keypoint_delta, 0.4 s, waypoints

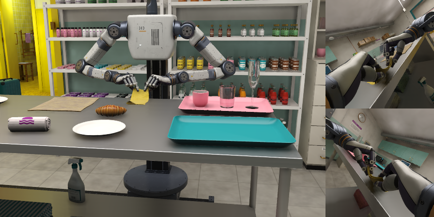R -148 342 1828, 53 69 -50, 42 -72 -55, 0, tips 15 36 126, 17 52 126, 7 45 63, -10 43 56, -22 41 51. L -93 342 1821, -66 69 -30, 58 72 37, 0, tips 15 -38 126, 16 -53 126, 7 -43 64, -10 -41 58, -21 -40 52. Base. Camera 1288, 0 24 97, 100 1 0

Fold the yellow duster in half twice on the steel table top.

R503465463489528551489536543t502523491i504479491m500500500r500500500l501499500 L484465465529528544526536537t502478492i504521491m500499499r500499499l501500500 B500500500
